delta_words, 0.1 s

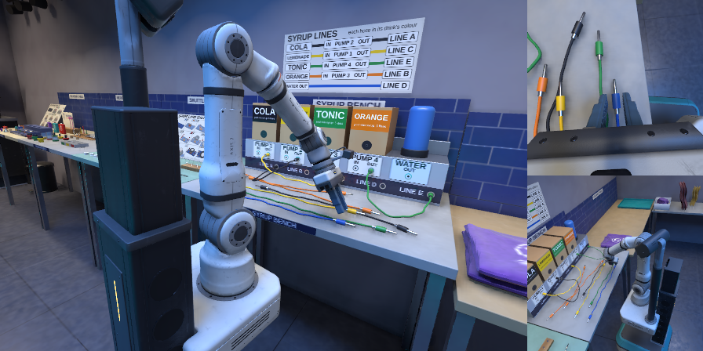R 247 293 726, 42 86 -28, -56 0 -83, 23. Base. Camera 348, 1 27 96, 100 -4 0

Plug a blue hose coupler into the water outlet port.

R down 1 tipaway 1 tipright 1 B500500500
